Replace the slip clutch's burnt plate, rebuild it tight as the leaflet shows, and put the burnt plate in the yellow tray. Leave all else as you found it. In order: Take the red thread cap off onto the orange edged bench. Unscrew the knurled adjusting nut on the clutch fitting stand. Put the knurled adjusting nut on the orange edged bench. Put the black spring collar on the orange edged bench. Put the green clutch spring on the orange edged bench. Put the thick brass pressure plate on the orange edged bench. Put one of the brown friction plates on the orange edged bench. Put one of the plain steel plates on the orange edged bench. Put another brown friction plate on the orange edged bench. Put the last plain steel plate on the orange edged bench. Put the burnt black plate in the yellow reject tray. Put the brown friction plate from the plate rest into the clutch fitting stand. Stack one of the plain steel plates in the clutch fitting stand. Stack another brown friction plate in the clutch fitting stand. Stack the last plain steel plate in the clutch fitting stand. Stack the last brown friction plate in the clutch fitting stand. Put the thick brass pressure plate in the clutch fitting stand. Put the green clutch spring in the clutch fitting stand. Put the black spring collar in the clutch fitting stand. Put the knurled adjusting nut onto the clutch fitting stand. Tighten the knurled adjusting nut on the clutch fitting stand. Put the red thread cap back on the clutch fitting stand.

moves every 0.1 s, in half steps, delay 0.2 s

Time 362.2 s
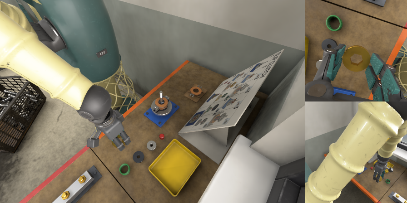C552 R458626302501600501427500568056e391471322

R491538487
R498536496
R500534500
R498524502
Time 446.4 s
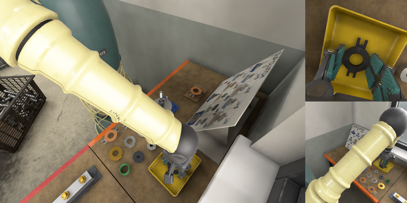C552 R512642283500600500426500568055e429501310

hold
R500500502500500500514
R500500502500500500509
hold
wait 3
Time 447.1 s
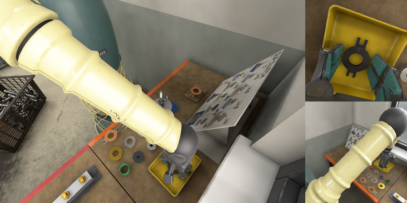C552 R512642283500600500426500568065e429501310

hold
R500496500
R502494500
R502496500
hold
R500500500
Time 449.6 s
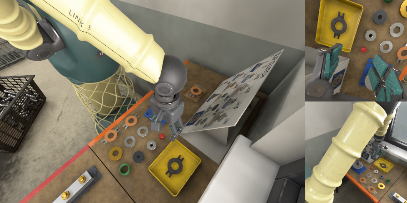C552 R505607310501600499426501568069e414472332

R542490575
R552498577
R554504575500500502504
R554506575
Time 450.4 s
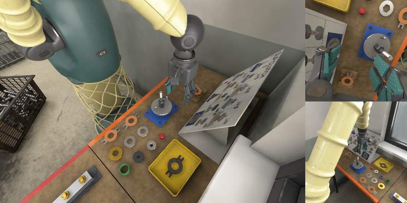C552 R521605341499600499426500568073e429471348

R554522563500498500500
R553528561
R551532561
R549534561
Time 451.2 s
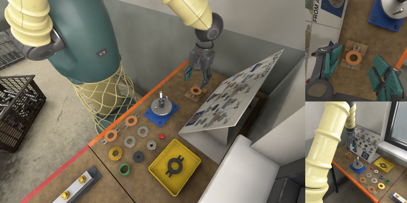C552 R545617370499600500425500567070e454484364

R510540509
R504538502e515526479
R498538500e512528463
R498530496
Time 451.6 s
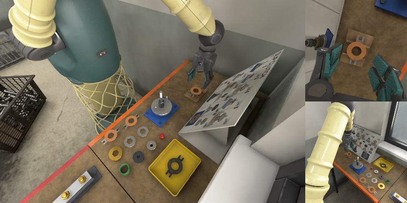C552 R549624374500600500425500567070e458489363

R498518498
hold
hold
hold
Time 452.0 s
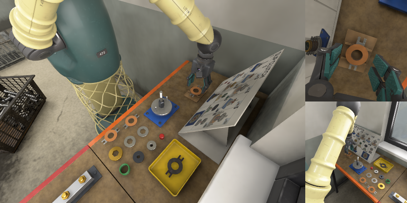C552 R549631374500600500425500567070e460493359

hold
R500504502
R500506502
R500512500
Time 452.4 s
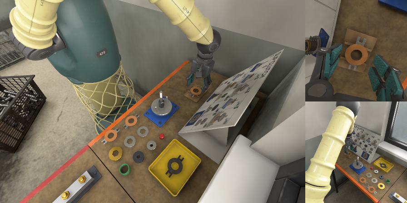C552 R549631374500600500425500567070e461494359

R502516500500500500503
R502520502500500500503
R500522500500500500494
R498520500e505516486
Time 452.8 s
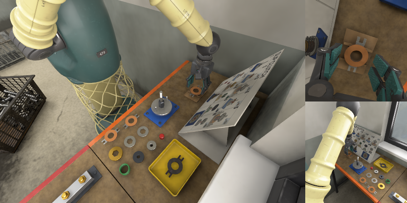C552 R549634374500600500425500567073e462495359

R498516500
R500512500e503514480
R502506500
hold
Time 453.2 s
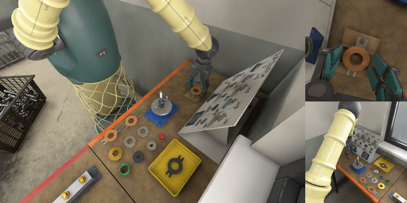C552 R549638374500600500425500567067e463499356

hold
R500500502500500500482
hold
R500500500
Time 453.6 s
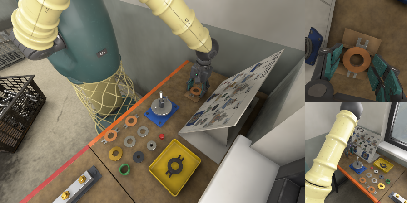C552 R549639374500600500425500567067e463499355

hold
hold
hold
R500500500500500500504
hold
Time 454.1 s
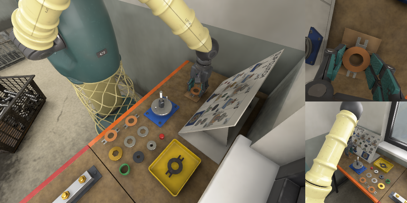C552 R549639374500600500425500567055e463499355

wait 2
R500498500
R500492498
R500480500e490492491
R500468502
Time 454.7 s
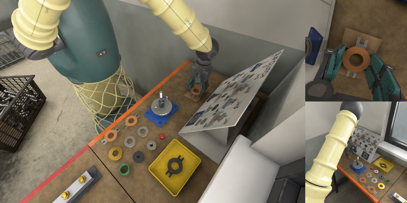C552 R549639374500600500425500567056e463499355

R498456502
R496444502
R492440498
R482442491
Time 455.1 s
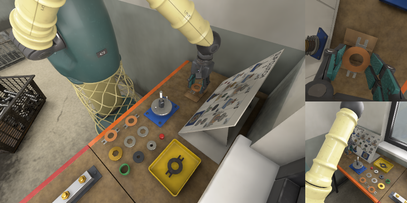C552 R549629375500600500425500567056e459494354

R467448482
R453450473
R440454466
R432456464500502500500
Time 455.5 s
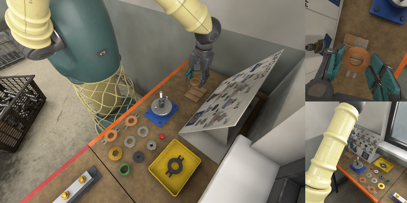C552 R542617371500600500425500567056e449485352

R430458462
R432460460
R434462460
R438464460500502502500
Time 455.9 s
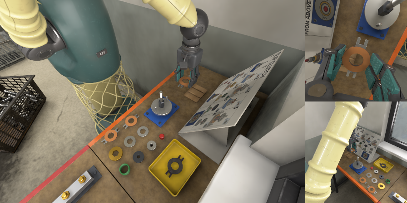C552 R527608362501600500426501567056e434475346

R440472462e440478472
R442482465
R444492467
R446496471
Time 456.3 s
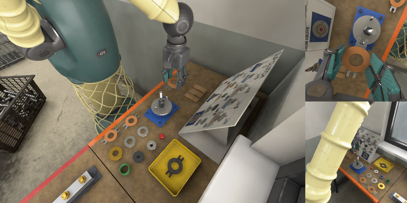C552 R515602355501600500427501568056e423471342

R453498475
R467502480
R483510485
R492516494
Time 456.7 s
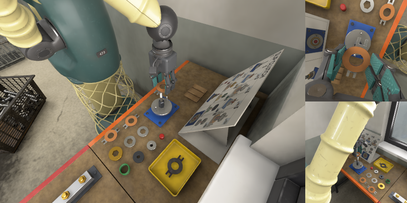C552 R503602348501600500427501568056e411468337

R498522500
R500526502
R502530502
R502534500
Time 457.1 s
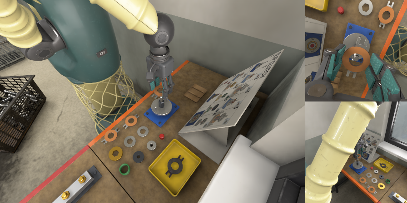C552 R502606347500600500427500568056e412468337

R502534500
R502532500
R500530500
R500528502
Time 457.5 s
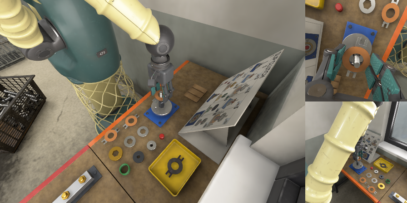C552 R503614347500600500427500568056e419472337

R500522502
R502514500
R500506500
hold
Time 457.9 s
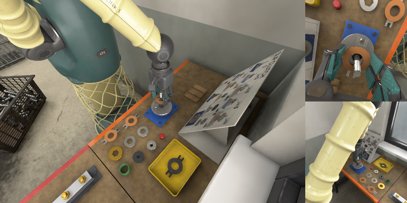C552 R503619348500600500427500568056e422473337

hold
hold
hold
R500502500
hold
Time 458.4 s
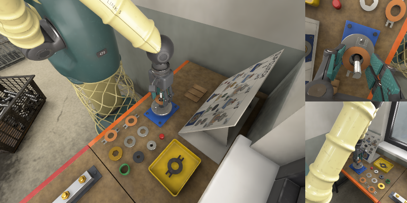C552 R503620348500600500427500568056e422473337

R500504502
R500506502
R500506500
R500504500
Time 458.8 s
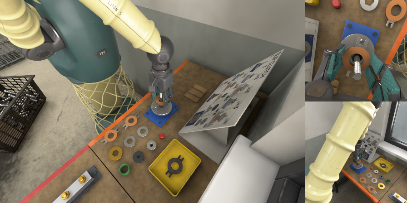C552 R503620348500600500427500568056e423474337

R500504500
R500504500
R500504502
R500504502
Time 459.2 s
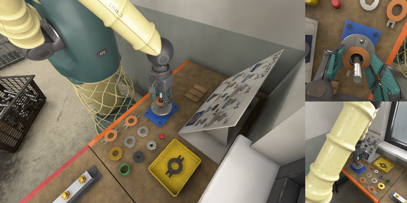C552 R503622348500600500427500568056e423474337

hold
R500502502
R498504502
R498504500
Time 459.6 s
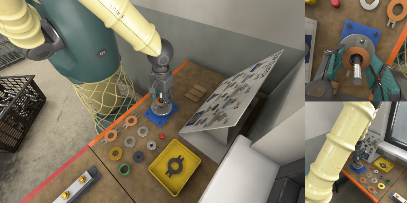C552 R503622348500600500427500568056e424474337

R498504500
R500506500
R500506500
R500506500
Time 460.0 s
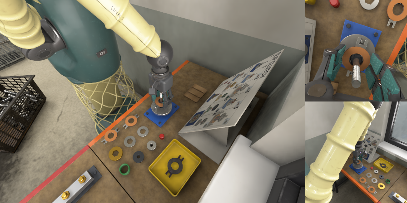C552 R503624348500600500427500568056e425475337

R500508500
R500512500
R500512500
R500510500
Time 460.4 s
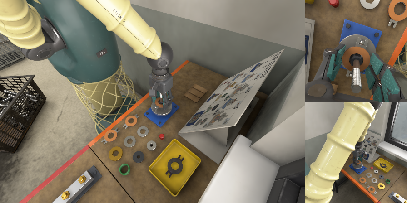C552 R503625348500600500427500568056e426475337

R500508500
R500508500
R500510500
R500510500
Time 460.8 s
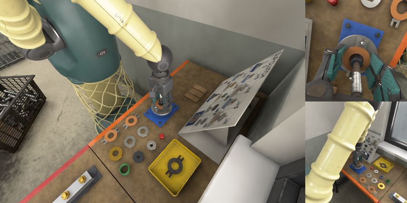C552 R503628348500600500427500568056e428477337

R500506500
R500504500
R500504500
R500504500
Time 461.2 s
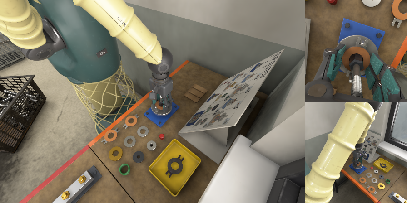C552 R503630348500600500427500568056e429477337

hold
R500502500
R500502500
R500502500
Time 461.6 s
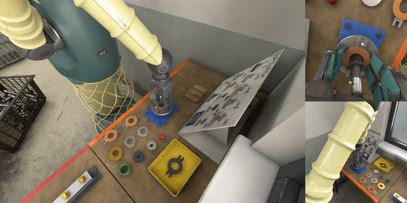C552 R503631348500600500427500568056e430478337

R500502500
R500502500
R500502500
R500502500
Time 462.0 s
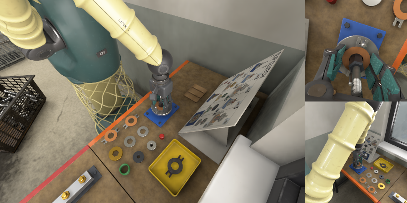C552 R503631348500600500427500568056e430478337

hold
hold
R500500500
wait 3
R500500500500500500514
R500500500500500500510
hold
hold
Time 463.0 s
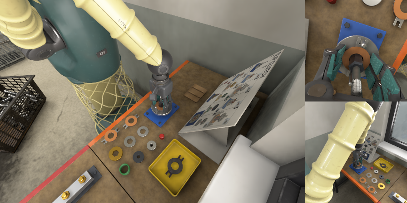C552 R503631348500600500427500568066e430478337

hold
hold
hold
R500498502
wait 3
R502490500
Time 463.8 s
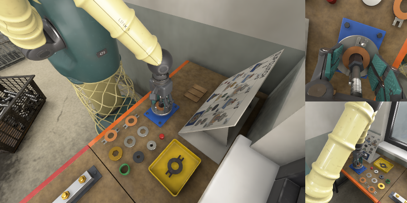C552 R503631348500600500427500568066e430478337

R502480498
R500464500
R500452500
R500446500
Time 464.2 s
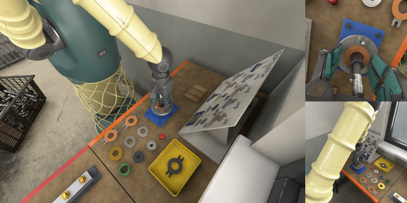C552 R503628348500600500427500568066e428477337

R498446502
R498446502
R498446502
R496446498
